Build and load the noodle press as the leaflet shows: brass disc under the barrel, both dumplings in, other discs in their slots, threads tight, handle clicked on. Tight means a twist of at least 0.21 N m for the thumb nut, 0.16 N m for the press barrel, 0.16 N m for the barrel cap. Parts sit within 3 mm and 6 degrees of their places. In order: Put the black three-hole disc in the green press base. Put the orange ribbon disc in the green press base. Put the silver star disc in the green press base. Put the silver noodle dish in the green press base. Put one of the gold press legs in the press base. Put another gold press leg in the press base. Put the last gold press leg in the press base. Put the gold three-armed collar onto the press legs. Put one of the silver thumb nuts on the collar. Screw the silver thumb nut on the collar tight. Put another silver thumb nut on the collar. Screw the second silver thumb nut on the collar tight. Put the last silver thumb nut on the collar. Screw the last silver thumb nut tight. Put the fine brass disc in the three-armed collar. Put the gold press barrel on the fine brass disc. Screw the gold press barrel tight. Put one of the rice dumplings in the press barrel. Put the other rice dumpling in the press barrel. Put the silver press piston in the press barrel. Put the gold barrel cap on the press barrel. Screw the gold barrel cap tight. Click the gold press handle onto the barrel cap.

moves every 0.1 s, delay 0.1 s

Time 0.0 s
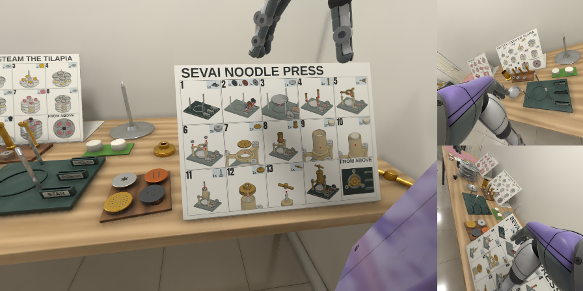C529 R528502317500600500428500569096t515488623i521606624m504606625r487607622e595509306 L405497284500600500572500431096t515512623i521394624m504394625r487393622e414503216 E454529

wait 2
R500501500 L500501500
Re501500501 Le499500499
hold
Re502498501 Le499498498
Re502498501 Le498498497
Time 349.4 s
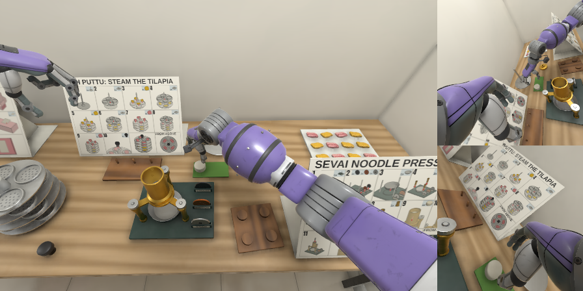C548 R485628355500600500449500586060t515510624i524585625m507585625r490540566e554581285 L414562334500600500424500435052t515487625i524420625m506420625r490460566e381527249 E500548

R500508500
R500518500
R500525499
R500528499
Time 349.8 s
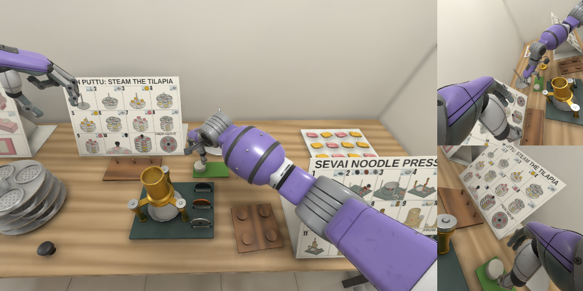C548 R485631356500600500449500586060t515510624i524585625m507585625r490540566e553582284 L414562334500600500424500435052t515487625i524420625m506420625r490460566e381527250 E500548

R500526499
R500522500
R500518500
R499516500
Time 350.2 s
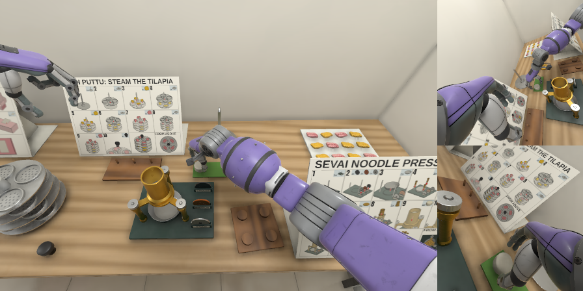C548 R485643355500600500449500586060t515510624i524585625m507585625r490540566e550584282 L414562334500600500424500435052t515487625i524420625m506420625r490460566e381527249 E500548

R500509500
R500503500
hold
hold
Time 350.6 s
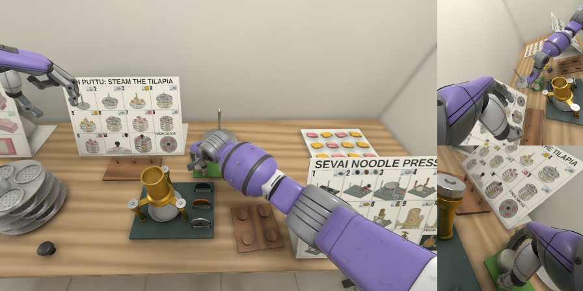C548 R485646355500600500449500586060t515510624i524585625m507585625r490540566e549584281 L414562334500600500424500435052t515487625i524420625m506420625r490460566e381527250 E500548

Rt500505500i500495500m500495500
hold
Ri500495500m500495500
Rt500504500i500495500m500495500
Rt500504500i500495500m500495500
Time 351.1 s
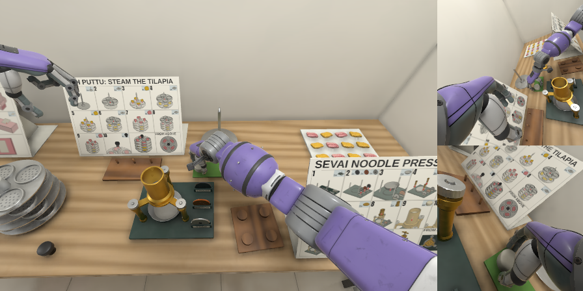C548 R485646355500600500449500586050t515514624i524579626m507579625r490540566e549584281 L414562334500600500424500435052t515487625i524420625m506420625r490460566e381527249 E500548

Rt500504500i500495500m500495500
Rt500504500i500494500m500495500
Rt500504500i500494500m500495500
Rt500504500i500494500m500495500
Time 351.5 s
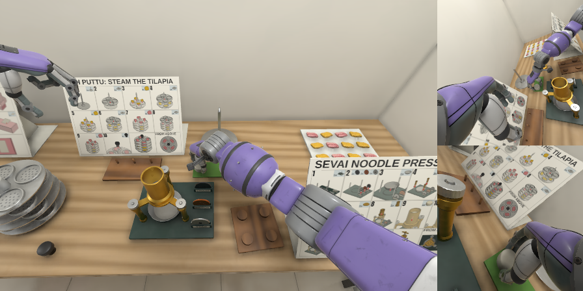C548 R485646355500600500449500586038t515519625i524572626m506573626r490540566e549584281 L414562334500600500424500435052t515487625i524420625m506420625r490460566e381527249 E500548

Rt500501500i500499500m500499500
Rt500506499i499498499m500498499r500500499
Rt501510498i499496499m500497498r500500497
hold
Rt500510499i500494499m500495499r500500497
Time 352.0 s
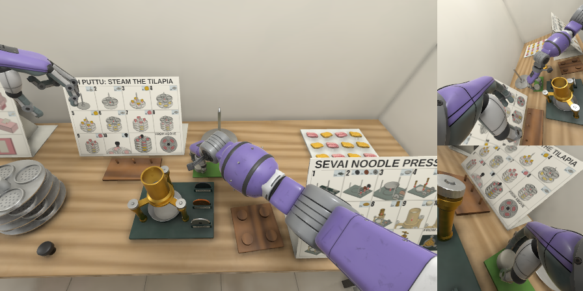C548 R485646355500600500449500586036t515520624i524571626m507571625r490540564e549584281 L414562334500600500424500435052t515487625i524420625m506420625r490460566e381527250 E500548

Rt500509499r500500497
Rr500500497
Rr500500497
R500495500
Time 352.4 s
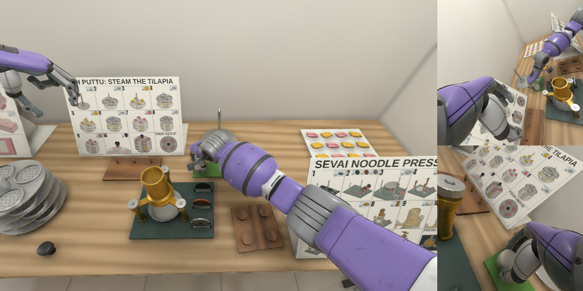C548 R485646355500600500449500586035t515520625i524570626m507571625r490540560e549584281 L414562334500600500424500435052t515487625i524420625m506420625r490460566e381527249 E500548

R500485500i499495499r500501497
R498473499500498500500e511496506
R496463494500495500500e515494507 Le500496499
R493456488500491500500t501509498r500501499e516492508
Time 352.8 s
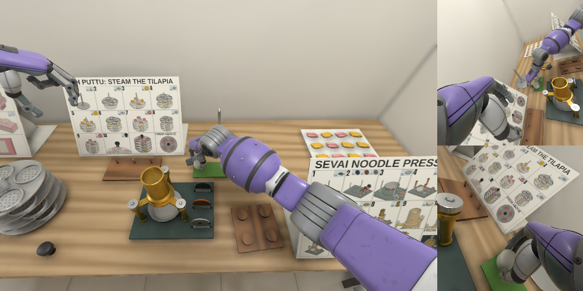C548 R485638355500600500448500585035t515520625i524570626m507571626r490541557e551583282 L414562334500600500424500435052t515487625i524420625m506420625r490460566e381527249 E500548

R491451484500487500500
R488450481499485500500
R487450481499484500500r500501499
R487450480499483500500
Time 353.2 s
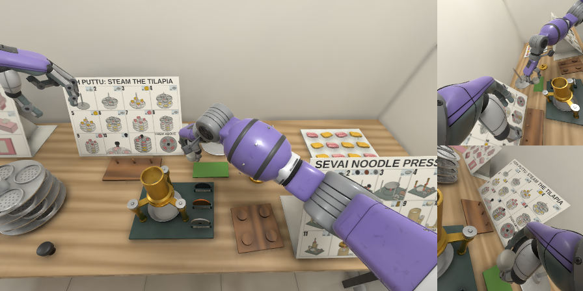C548 R480615347500600501431499573035t515520624i524570626m507571625r490542556e558578287 L414562334500600500424500435052t515487625i524420625m506420625r490460566e381526249 E500548

R486451478499483500500
R484453475499482500500
R481457471499480500500
R479465467500480500500
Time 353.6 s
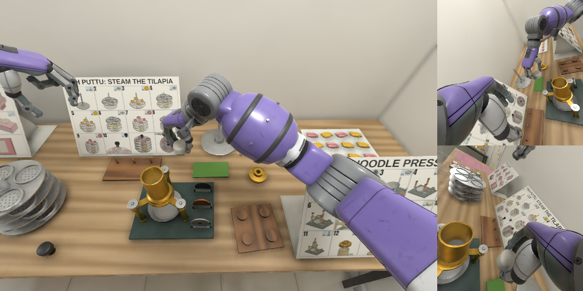C548 R474596336500600500415500552035t515520624i524570626m507571625r490543555e557572292 L414562334500600500424500435052t515487625i524420625m506420625r490460566e381526249 E500548

R478480466500484500500
R477493465499486500500
R478504466499488500500
R481509471499490500500
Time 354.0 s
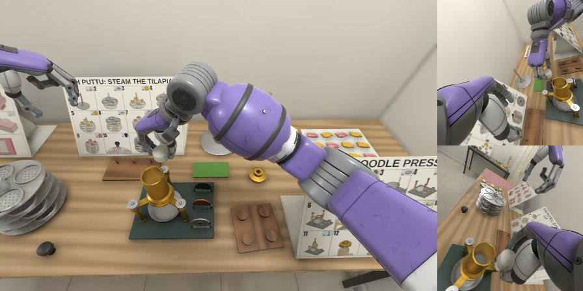C548 R466591324500600500406500535035t515520624i524570626m507571625r490543555e554571292 L414562334500600500424500435052t515487625i524420625m506420625r490460566e381526249 E500548

R486508478500492500500
R492505486500495500500
R497502494
hold
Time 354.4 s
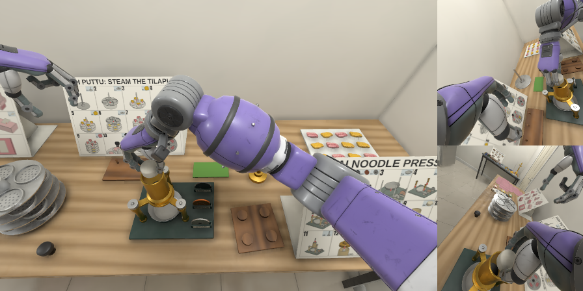C548 R461594316500600500403500526035t515520624i524570626m507571625r490543555e550573291 L414562334500600500424500435052t515487625i524420625m506420625r490460566e381526249 E500548

hold
hold
R500504499
R501508499
R501510499
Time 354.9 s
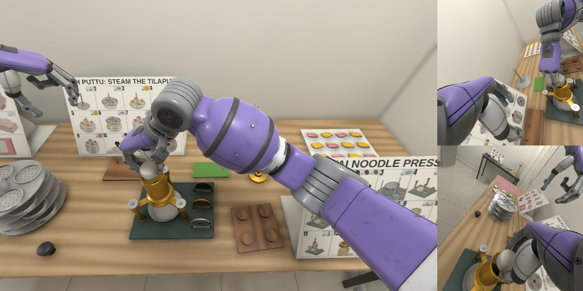C548 R461596315500600500403500526035t515520624i524570626m507571625r490543555e551574290 L414562334500600500424500435052t515487625i524420625m506420625r490460566e381526249 E500548

R501508500
R500506500
Rt501507499i499496499m500497499
Rt500502500i500499500m500499500
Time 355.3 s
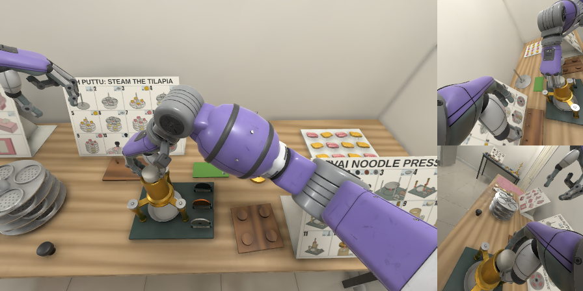C548 R461598315500600500403500526036t515520624i524570626m507571625r490543555e551575289 L414562334500600500424500435052t515487625i524420625m506420625r490460566e381526249 E500548

Rt500499500i500501500m500501500
Rt500499500i500501500m500501500
Rt500498500i500502500m500502500
Rt500498500i500503500m500503500
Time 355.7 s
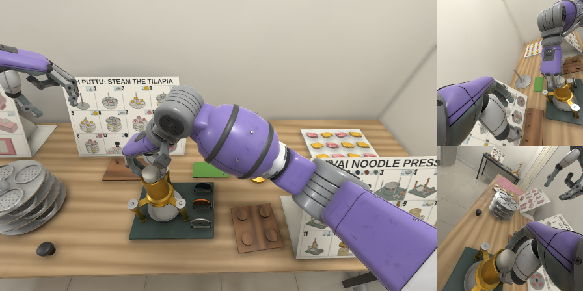C548 R461598315500600500403500526039t515518624i524572626m507572626r490543555e551575289 L414562334500600500424500435052t515487625i524420625m506420625r490460566e381526249 E500548

Rt500495500i500507500m500507500r500499502
Rt500495500i500508500m500507500r500499505
Rt500497500i500505500r500499505
Rr500499506
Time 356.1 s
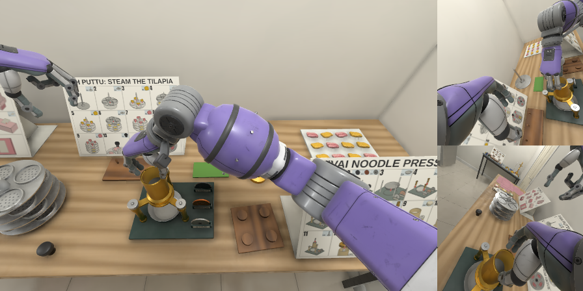C548 R461598315500600500403500526052t515513624i524580626m507580626r490542560e551575289 L414562334500600500424500435052t515487625i524420625m506420625r490460566e381526249 E500548

Rr500499505
Rr500499504
hold
Rr500500501
Rr500500501
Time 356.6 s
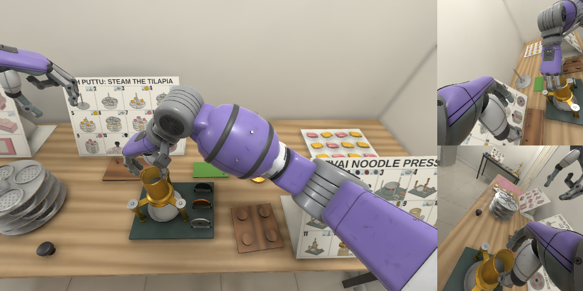C548 R461598315500600500403500526052t515513624i524580626m507580626r490540565e551575289 L414562334500600500424500435052t515487625i524420625m506420625r490460566e381526249 E500548

R501498500
R501491500
R503484501t500501500m500499500
R510483503501501502500
R520485505502503504500t500503500i500498500m500498500
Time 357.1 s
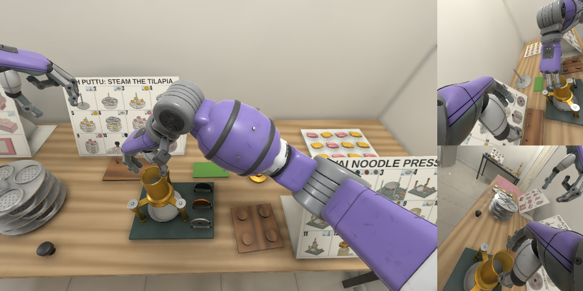C548 R462595315500600500403500526052t515513624i524580626m507580626r490540566e551573290 L414562334500600500424500435052t515487625i524420625m506420625r490460566e381526249 E500548

R534488508503506507500t500504500i499497500m500497499r500500499
R544489511504508509500t500502500r500499500
R550490513505509509500t500503500m500498500r500500499
R551490513505509510500t500506499i500497499m500496499r500501498
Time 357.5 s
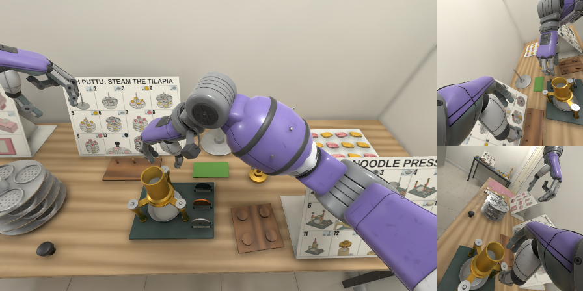C548 R474589319491599505406490533046t515516624i523578626m507577625r490540566e564575288 L414562334500600500424500435052t515487625i524420625m506420625r490460566e381526249 E500548

R550490513504509510500t499500500i500499500m499500500r500501500
R551490513505509510500t500504500i500497500m500498500
R551490514505509509500t500501500i500498500
R552490513505509509500t500503500m500499500
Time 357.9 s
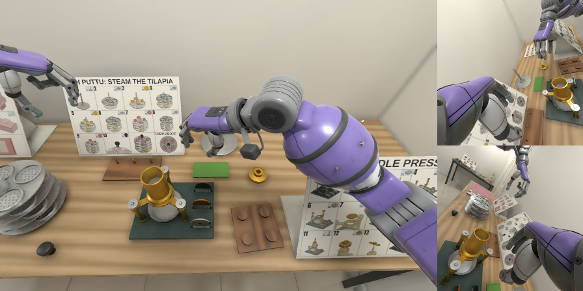C548 R497584325476596515415472545040t515520624i523575625m506575625r490541565e589578274 L414562334500600500424500435052t515487625i524420625m506420625r490460566e381526249 E500548

R552490513505509509500t500507499i500496499m500497499r500500498
R550491512505508510500t500499500i501500500m500500501r500499501
R546493512504508509500t500502500i500498500m500498500r500499500
R538494510503507507500t500499501i500500501m500499501r500500501
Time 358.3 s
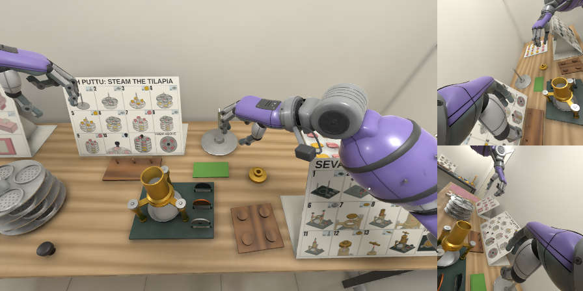C548 R516580331467591525425459551033t515524624i523572625m506573625r490540565e602576264 L414562334500600500424500435052t515487625i524420625m506420625r490460566e381526249 E500548

R529495508503505505500t500501500m500499500
R520497506502504504500t500506499i500497499m500497499r500501499
R511498503t499500500i500498500m500498500r500500501
Rt500498500r500500501
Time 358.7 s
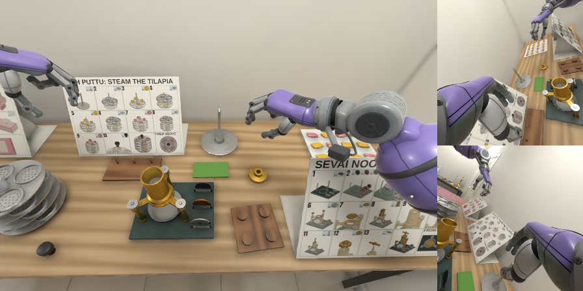C548 R529578334461587531433450556029t515526624i523570625m506570625r490541565e610572254 L414562334500600500424500435052t515487625i524420625m506420625r490460566e381526249 E500548

hold
hold
R500500500 B502498496
B507494485
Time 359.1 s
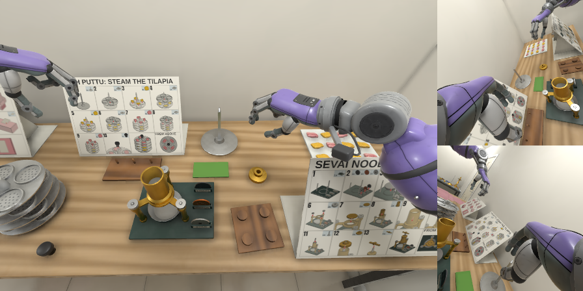C548 R529577335462587531433450556032t515523624i524570626m506570625r490541566e611572255 L414562334500600500424500435052t515487625i524420625m506420625r490460566e381526249 E500548

B515487469
B523480454
B529473440
B532469432
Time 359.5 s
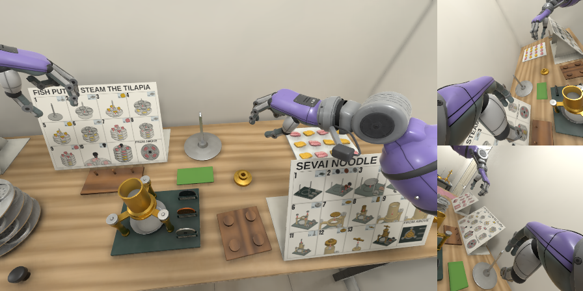C548 R530577335462587532433450556032t515523624i524570626m506570625r490541566e609572255 L414562334500600500424500435052t515487625i524420625m506420625r490460566e380526245 E500548

B534467426
B533468429
B531470434
B527474442
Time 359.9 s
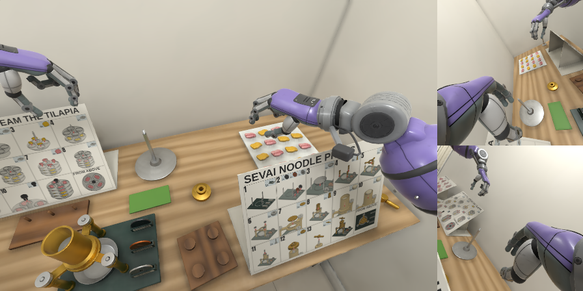C548 R529578334461587531433450556032t515523624i524570626m506570625r490541566e610572254 L414562334500600500424500435052t515487625i524420625m506420625r490460566e381526249 E500548

B523479452
B516486467
B507494484
hold
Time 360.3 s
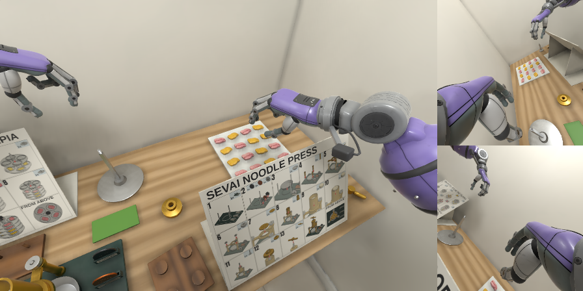C548 R529578334461587531433450556032t515523624i524570626m506570625r490541566e609572254 L414562333500600499424500435052t515487625i524420625m506420625r490460566e380526247 E500548

hold
hold
hold
hold
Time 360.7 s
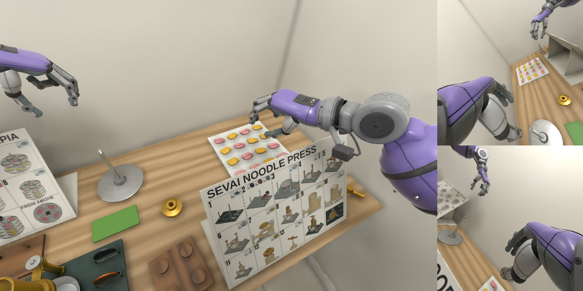C548 R529577335462587531433450556032t515523624i524570626m506570625r490541566e611572255 L414562334500600500424500435052t515487625i524420625m506420625r490460566e381526249 E500548

hold
hold
hold
hold
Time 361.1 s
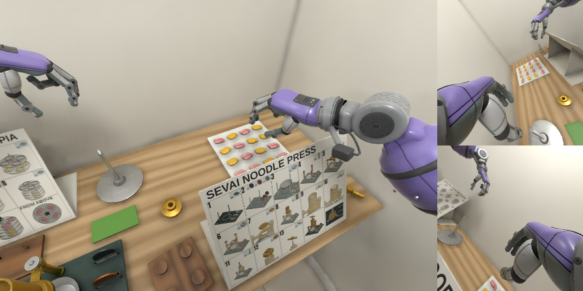C548 R529577335462587531433450556032t515523624i524570626m506570625r490541566e611572255 L414562334500600500424500435052t515487625i524420625m506420625r490460566e381526249 E500548

R509496503500501499500
R520492506499501497500
R533489509499502496500
R541490512499502495500
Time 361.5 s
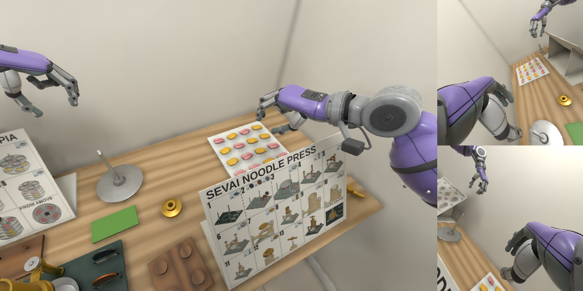C548 R537575337465588531433453557032t515523624i524570626m506570625r490541566e614568254 L414562334500600500424500435052t515487625i524420625m506420625r490460566e381526249 E500548

R547492514498503493500
R549495514497504492500
R551497515497504491500
R553498515497503491500
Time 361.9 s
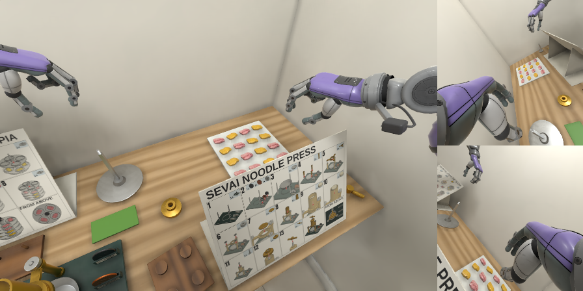C548 R558573343476593530431463562032t515523624i524570626m506570625r490541566e619560253 L414562334500600500424500435052t515487625i524420625m506420625r490460566e381526249 E500548

R553499516498503492500
R552501516498504492500
R552507515498504491500
R548513513497504491500
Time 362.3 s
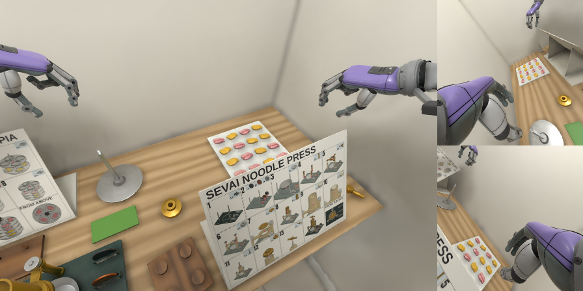C548 R578573349487595528430471566032t515523624i524570626m506570625r490541566e620556253 L414562334500600500424500435052t515487625i524420625m506420625r490460566e381526249 E500548

R544522512497504491500
R539531512497505491500
R531541510497505491500
R524548509497504491500
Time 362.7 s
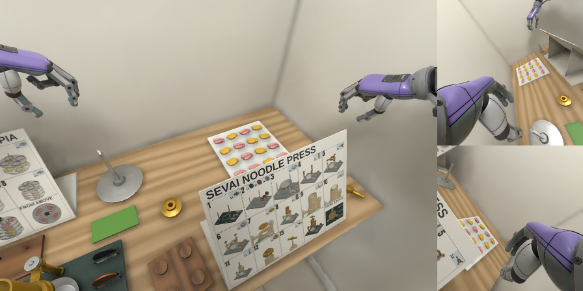C548 R597586354502597523432484571032t515523624i524570626m506570625r490541566e619556256 L414562334500600500424500435052t515487625i524420625m506420625r490460566e381526249 E500548

R517553507497504491500
R513553505497504492500
R511550504498503492500
R510543503498503493500
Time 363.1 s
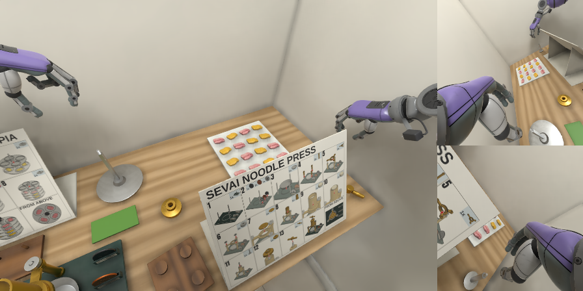C548 R604605356513597519434494575032t515523624i524570626m506570625r490541566e616561257 L414562334500600500424500435052t515487625i524420625m506420625r490460566e381526249 E500548

R508533503499502495500
R505523502499501497500
R503512501
hold
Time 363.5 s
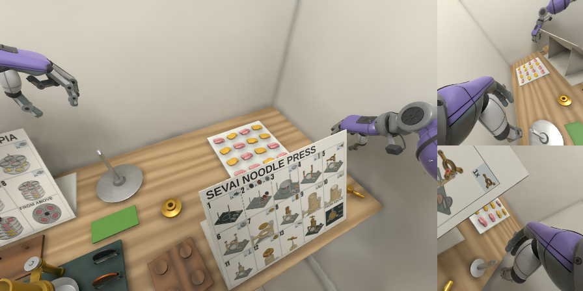C548 R607618357519597517435500576032t515523624i524570626m506570625r490541566e612566259 L414562334500600500424500435052t515487625i524420625m506420625r490460566e381526249 E500548

hold
hold
R499507501500501499500
R497515501
R497520501
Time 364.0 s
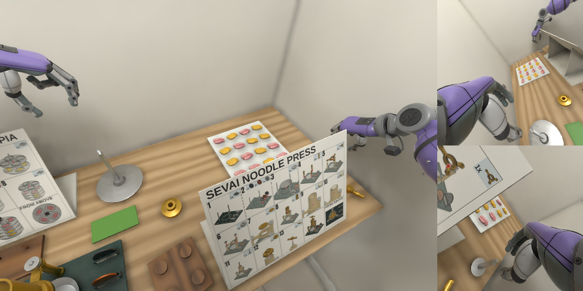C548 R607619357520597517436500577032t515523624i524570626m506570625r490541566e612566260 L414562334500600500424500435052t515487625i524420625m506420625r490460566e381526249 E500548

R498519501
R499520500
R500520500
R500517500
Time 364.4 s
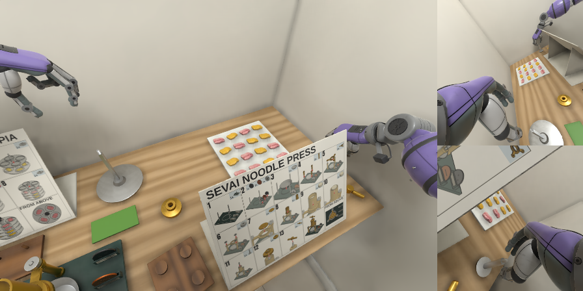C548 R606627357520597516436500577032t515523624i524570626m506570625r490541566e609569260 L414562334500600500424500435052t515487625i524420625m506420625r490460566e381526249 E500548

R500513500
R499507500
R500503500
hold
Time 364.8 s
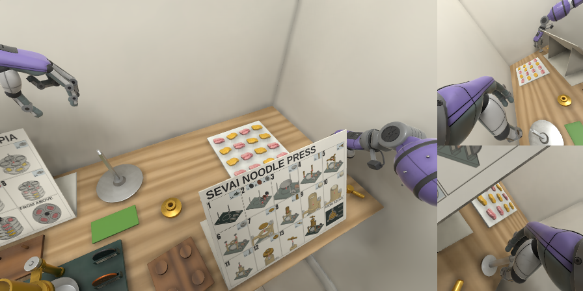C548 R606633357520597517436500577032t515523624i524570626m506570625r490541566e607571261 L414562334500600500424500435052t515487625i524420625m506420625r490460566e381526249 E500548

hold
Rt500502501i500496500m500497500
Rt500504501i500494500m500495500
Rt500505500i500494500m500495500
Rt500506500i500494500m500495500
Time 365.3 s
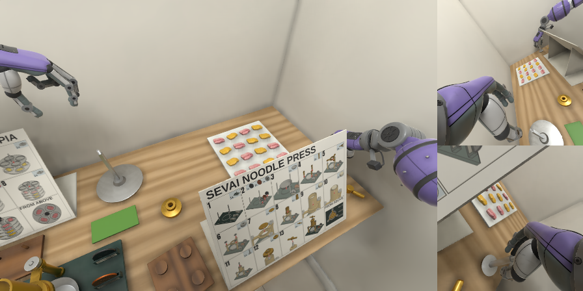C548 R606633358520597517436500577025t515526625i524565626m506566625r490541566e607572261 L414562334500600500424500435052t515487625i524420625m506420625r490460566e381526249 E500548

Rt500506500i500494500m500495500
Rt500505500i500493500m500495500
Rt500506500i500493500m500495500
Rt500506500i500493500m500494500
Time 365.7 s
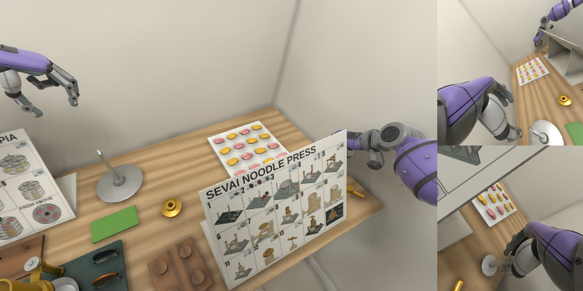C548 R606633358520597517436500577013t515532625i524559626m506561626r490541566e607572261 L414562334500600500424500435052t515487625i524420625m506420625r490460566e381526249 E500548

Rt500501500i500498499m500494500
Rt500500499m500494500
Rt500507498i499494498m500498499
Rt501513496i499492498m500498497r500500498
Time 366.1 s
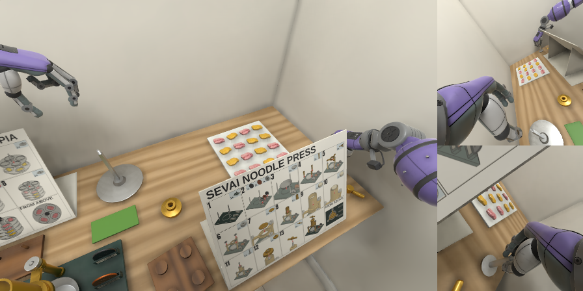C548 R606633358520597517436500577008t515532625i524556626m507555626r490541566e607572261 L414562334500600500424500435052t515487625i524420625m506420625r490460566e381526249 E500548

Rt501514496i498492498m499497497r500500497
Rr500500497
Rt501512497i498492498r500500497
Rm500496498r500500497
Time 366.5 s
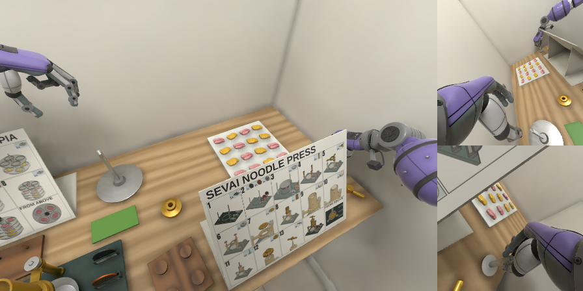C548 R606633358520597517436500577006t515535625i524555626m506556625r490541564e607572261 L414562334500600500424500435052t515487625i524420625m506420625r490460566e381526249 E500548

hold
Rt502513496i498492497m500495498r500500497
hold
Ri497492497r500501497
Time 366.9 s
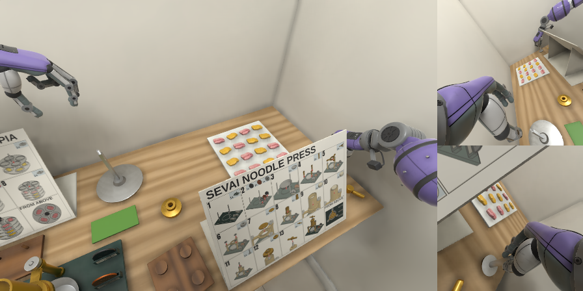C548 R606633357520597517436500577005t514535625i525554626m506555625r490541560e607572261 L414562334500600500424500435052t515487625i524420625m506420625r490460566e381526249 E500548

Rt503514496
Rr500501498
Rr500501498
Rr500501499
Rt502511497i498493498m500496498
Rt501504499i499498499m500499499
Rt500499500i500501500m500501500r500499501
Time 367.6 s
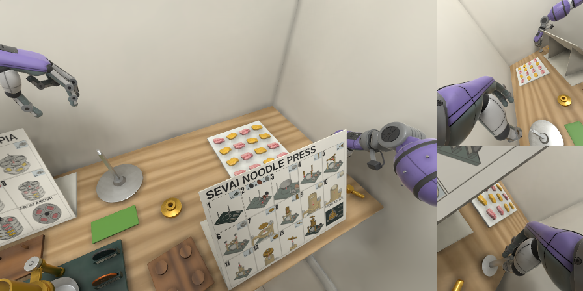C548 R606633358520597517436500577005t514535625i525554627m506556625r490543556e607572261 L414562334500600500424500435052t515487625i524420625m506420625r490460566e381526249 E500548

Rt500499500i500501500m500501500
Rt500498500i500502500m500502500
Rt500498500i500502500m500502500
Rt500497500i499503500m500503500
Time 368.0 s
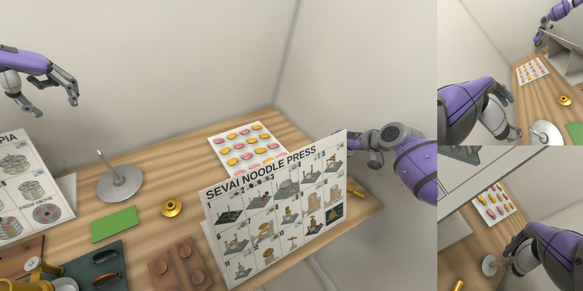C548 R606633358520597517436500577011t514532625i525557627m506558626r490542557e607572261 L414562334500600500424500435052t515487625i524420625m506420625r490460566e381526249 E500548

Rt500498500m500502500
Rt501501500i499504499r500499504
Rt501503500i500502499r500499505
Rt501501499i500502499m500501500r500499506
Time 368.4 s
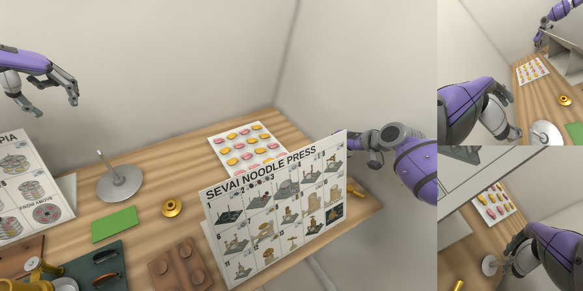C548 R606633358520597517436500577014t514531625i524560626m506560626r490541559e607572261 L414562334500600500424500435052t515487625i524420625m506420625r490460566e381526249 E500548

Rt500496500i500505500m500505500r500500505
Rt500496500
Rt500497500i500503500r500500502
hold
